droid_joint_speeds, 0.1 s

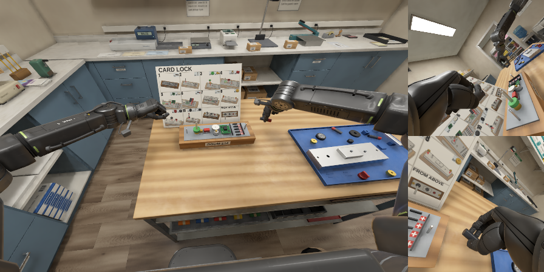R joints 104 57 -115 98 59 -62 77, 592 -323 126, 0 0 -100, 92 -40 -1, 10, tips 12 29 104, 20 51 106, 5 51 106, -9 36 47, -18 35 43. L joints 81 51 -96 86 -2 31 78, 596 106 170, 29 -62 -73, -24 69 -68, 0, tips 29 -54 85, 17 -35 54, 4 -34 54, -8 -32 49, -19 -32 46. Torso joints 780. Base. Head -5 48. Camera 133 -7 548, 66 -6 -75, -9 -100 0

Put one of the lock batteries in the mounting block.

[0.03, -0.32, 0.04, -0.21, 0.35, 0.29, -0.65, 1.00, 0.000, 0.000, 0.000, 0.000, 0.000, 0.000, 0.000, 0.000, 0.000, 0.000, 0.000, 0.000, 0.000, 0.000, 0.000, 0.05, 0.01, -0.02, 0.02, -0.01, 0.00, 0.04, 1.00, 0.000, 0.000, 0.000, 0.000, 0.000, 0.000, 0.000, 0.000, 0.000, 0.000, 0.000, 0.000, 0.000, 0.000, 0.000, -0.018, 0.000, 0.000, 0.00, 0.00, 0.00]
